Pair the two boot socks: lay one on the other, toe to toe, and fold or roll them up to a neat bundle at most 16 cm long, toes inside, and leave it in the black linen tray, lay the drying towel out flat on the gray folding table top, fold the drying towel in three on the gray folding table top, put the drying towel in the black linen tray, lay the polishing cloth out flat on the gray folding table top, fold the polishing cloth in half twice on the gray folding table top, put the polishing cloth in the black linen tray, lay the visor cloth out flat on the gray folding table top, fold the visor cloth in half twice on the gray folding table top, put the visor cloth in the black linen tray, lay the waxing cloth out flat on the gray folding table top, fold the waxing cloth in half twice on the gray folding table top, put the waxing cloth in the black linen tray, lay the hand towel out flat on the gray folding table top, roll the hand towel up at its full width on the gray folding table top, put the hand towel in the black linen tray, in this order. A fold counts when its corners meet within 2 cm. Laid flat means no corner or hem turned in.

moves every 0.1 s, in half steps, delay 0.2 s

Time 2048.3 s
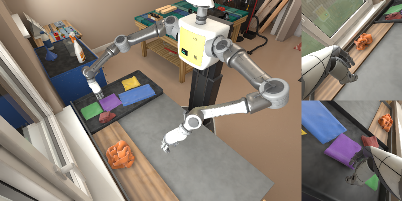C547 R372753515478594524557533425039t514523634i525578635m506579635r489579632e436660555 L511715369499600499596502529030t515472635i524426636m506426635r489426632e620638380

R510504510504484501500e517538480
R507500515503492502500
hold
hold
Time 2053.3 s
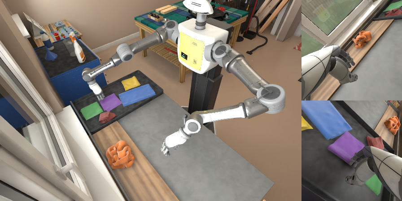C547 R372756516476594524562534430039t514523634i525578635m506579635r489579632e443665531 L511723369499600499596502529030t515472635i524426636m506426635r489426632e620645380

Re500518514
Re502522511
Re504524505
R506498502e507530500
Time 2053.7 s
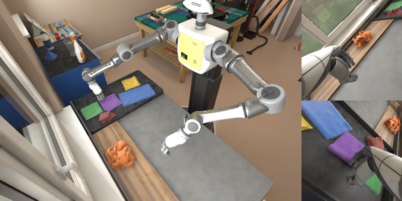C547 R372756516476594524562534430039t514523634i525578635m506579635r489579632e441666534 L511723369499600499596502529030t515472635i524426636m506426635r489426632e620645380

R503490495498498503500e518550488
R506488499497500505500
R509492509495506507500e537568472
R507492507491506509500
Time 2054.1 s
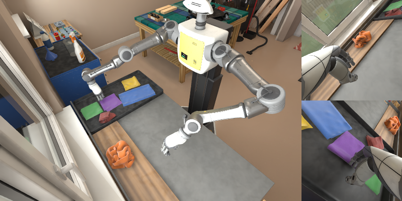C547 R371756515475594523563534430039t514523634i525578635m506579635r489579632e443672534 L511723369499600499596502529030t515472635i524426636m506426635r489426632e620646380

R502490501490506510500
R498492499490506510500
R497494498490504510500
R497496498490502510500
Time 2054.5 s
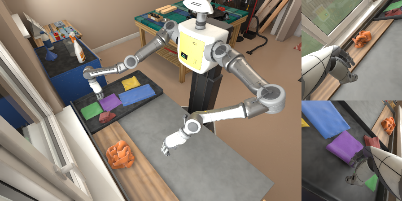C547 R371754516470594518558533425039t514523634i525578635m506579635r489579632e451685528 L512723369499600499596502529030t515472635i524426636m506426635r489426632e620645380

R497502498492500511500
R495506497492498511500
R496506495493496510500
R497506498494496508500
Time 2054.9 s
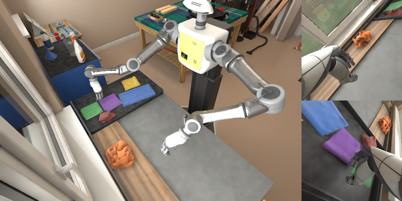C547 R369754515464592513554532422039t514523634i525578635m506579635r489579632e455690526 L511724369499600499596502529030t515472635i524426636m506426635r489426632e620645380

R499504502497498505500
hold
R502498501
hold
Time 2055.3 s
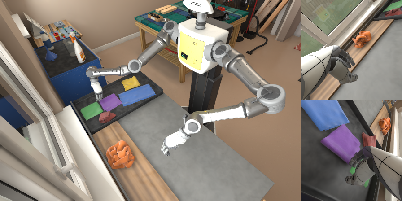C547 R368755513458591508554532422039t514523634i525578635m506579635r489579632e456692526 L511723369499600499596502529030t515472635i524426636m506426635r489426632e620645380

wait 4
R500500503
hold
hold
hold
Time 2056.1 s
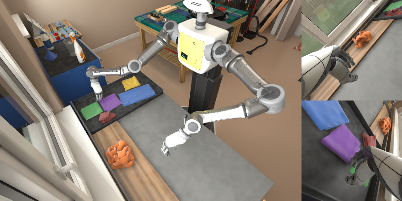C547 R368756513458590508554532422039t514523634i525578635m506579635r489579632e456692526 L512723369499600499596502529030t515472635i524426636m506426635r489426632e620645380

R502502501
R502506501
R503508502
R504508501
R506508499
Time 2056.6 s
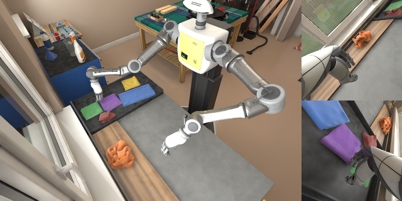C547 R368757513458590508554532422039t514523634i525578635m506579635r489579632e456692526 L512723369499600499596502529030t515472635i524426636m506426635r489426632e620645380

R507506497
R510506497
R512504496
R513504495
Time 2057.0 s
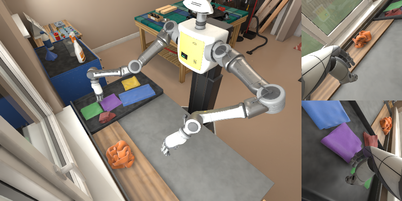C547 R369758512458590508554532422039t514523634i525578635m506579635r489579632e457693526 L511723369499600499596502529030t515472635i524426636m506426635r489426632e620645380

R513502495
R515502496
R516500494
R515500493
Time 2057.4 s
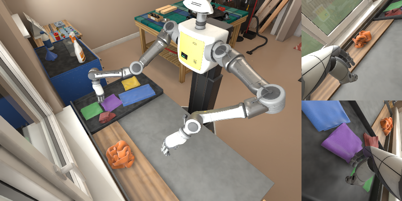C547 R371759511458590508554532422039t514523634i525578635m506579635r489579632e459695524 L512723369499600499596502529030t515472635i524426636m506426635r489426632e620645380

R512498496
R508500499
R504498501
hold
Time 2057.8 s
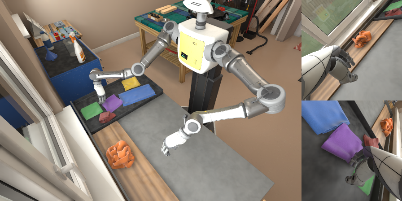C547 R374760509458590508554532422039t514523634i525578635m506579635r489579632e462698522 L512724368499600499596502529030t515472635i524426636m506426635r489426632e620645380

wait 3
R500500503
R499502504
R494502508
R490500510
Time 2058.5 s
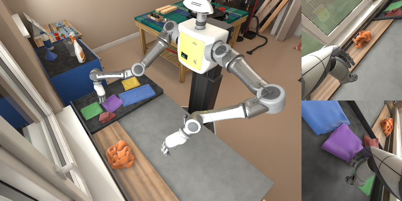C547 R374760509458590508554532422039t514523634i525578635m506579635r489579632e462698522 L512723368499600499596502529030t515472635i524426636m506426635r489426632e620645380

R488498511
R488498511
R486496512
R486498512
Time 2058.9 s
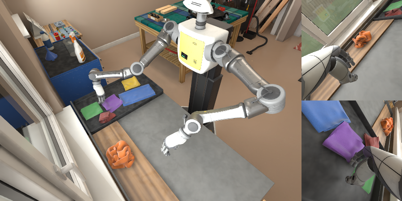C547 R372760511458590508554532422039t514523634i525578635m506579635r489579632e460697524 L511723369499600499596502529030t515472635i524426636m506426635r489426632e620645380

R487498515
R488498514
R489498512
R489496512
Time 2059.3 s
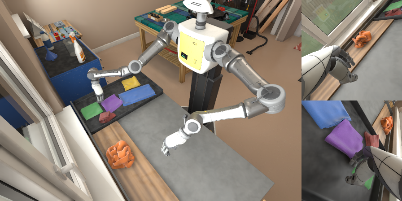C547 R369760513458591508554532422039t514523634i525578635m506579635r489579632e457694527 L511723369499600499596502529030t515472635i524426636m506426635r489426632e620645380

R495498511
R498498510
R500498507
R499496504
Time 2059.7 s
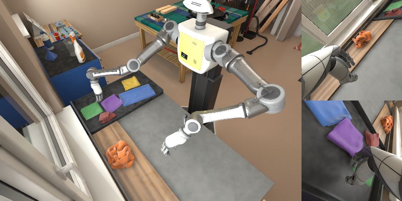C547 R367760515458590508554532422039t514523634i525578635m506579635r489579632e454692529 L511723369499600499596502529030t515472635i524426636m506426635r489426632e620645380

R500490503
R503480502
R503472502
R503468502
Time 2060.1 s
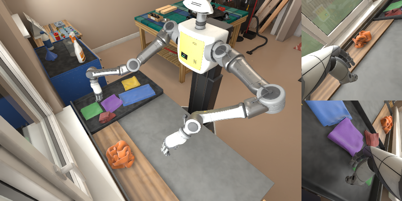C547 R366759516458590508554532422039t514523634i525578635m506579635r489579632e454692530 L511723369499600499596502529030t515472635i524426636m506426635r489426632e620645380

R502478504
R502490504
hold
hold
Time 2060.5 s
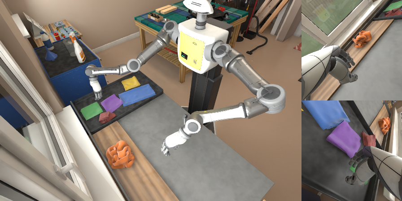C547 R366754516458590508554532422039t514523634i525578635m506579635r489579632e455692528 L512723368499600499596502529030t515472635i524426636m506426635r489426632e620645380

R508496503500506497500
R515490503500512497500
R522484503501520496500
R527480504501526491500
R529480503500530490500e516498474
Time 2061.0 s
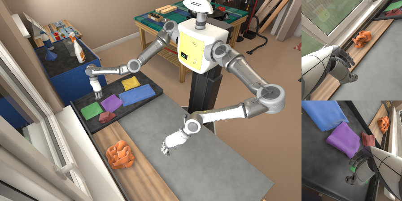C547 R368753516460591509551531420039t514523634i525578635m506579635r489579632e456693527 L511723369499600499596502529030t515472635i524426636m506426635r489426632e620645380

R527480504501530491500
R527482504501528491500
R525482506501528491500
R525484506500530490500
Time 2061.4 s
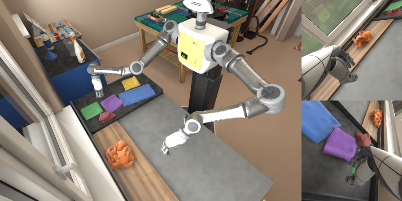C547 R374749517468593517535529411039t514523634i525578635m506579635r489579632e461694521 L511723369499600499596502529030t515472635i524426636m506426635r489426632e620645380

R525484506499530492500
R524484507497530493500
R524484507499530492500
R523484506499530492500
